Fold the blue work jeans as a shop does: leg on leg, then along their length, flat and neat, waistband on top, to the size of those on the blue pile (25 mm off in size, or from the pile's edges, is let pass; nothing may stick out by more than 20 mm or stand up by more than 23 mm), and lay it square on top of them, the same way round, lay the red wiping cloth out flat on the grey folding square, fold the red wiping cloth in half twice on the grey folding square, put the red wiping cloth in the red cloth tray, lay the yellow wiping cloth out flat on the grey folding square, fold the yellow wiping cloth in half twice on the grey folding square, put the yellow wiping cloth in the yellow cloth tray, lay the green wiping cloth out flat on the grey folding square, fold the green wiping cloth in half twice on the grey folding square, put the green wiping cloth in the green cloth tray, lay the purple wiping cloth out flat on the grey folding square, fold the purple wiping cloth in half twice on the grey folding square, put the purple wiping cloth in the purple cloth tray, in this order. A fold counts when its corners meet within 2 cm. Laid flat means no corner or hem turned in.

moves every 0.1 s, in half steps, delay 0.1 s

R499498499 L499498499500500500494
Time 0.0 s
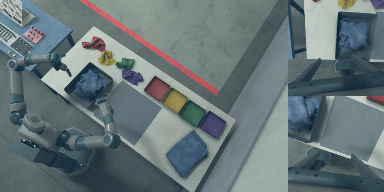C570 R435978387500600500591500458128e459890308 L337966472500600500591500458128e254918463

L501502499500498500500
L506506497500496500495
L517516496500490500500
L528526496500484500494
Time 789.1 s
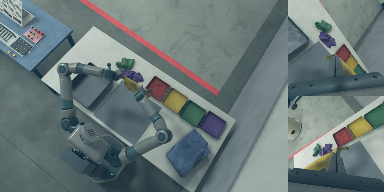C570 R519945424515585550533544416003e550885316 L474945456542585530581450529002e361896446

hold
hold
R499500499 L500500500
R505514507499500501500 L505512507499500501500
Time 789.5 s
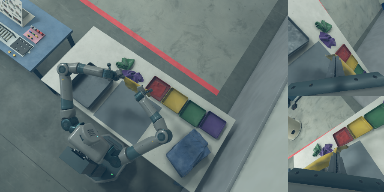C570 R519945424515585550533544416003e550885316 L474945456542585530581450529002e361896446

R509534517494502503500 L509530519494498503500
R518564533492502506500 L519560536492498506500
R523590546488502508500 L525584547489496509500
R526604546488502508500e506556562 L525600547489496509500
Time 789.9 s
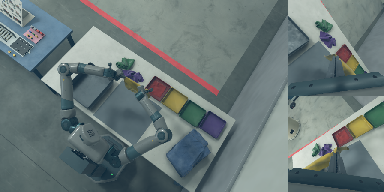C570 R520949427514586548532542415003e551888319 L475948458541587528582451530002e363898447

R523608537488504508500 L520606540488496508500
R515604525489504506500 L513608528490496508500e535550521
R506602514489504506500 L506608517490496508500
R503602508489504506500 L503608508490496508500
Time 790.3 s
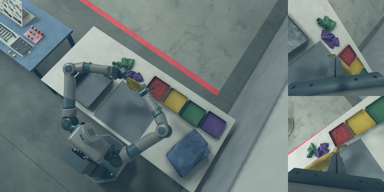C570 R524966433511590541529537412003e552896328 L479965466536590523584458535002e369906451

R500602503489504506500 L500608503490496508500
R494600495492504506500e504550531 L493602493490496508500e520548513
R485594481492502506500 L484596482492498506500
R473588462492502506500 L473588464492498506500
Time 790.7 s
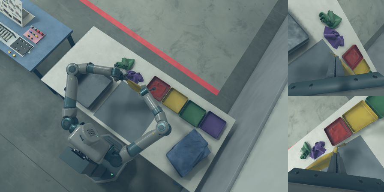C570 R524982435509593536526533409003e553904334 L480982467531593519585464539002e373914453

R464584445492502506500 L462584449492498506500
R457580437490502508500e513532501 L456582438492498506500e488532508
R456580433490502508500 L453582433489498506500
R459580433490502508500 L453580433488498508500
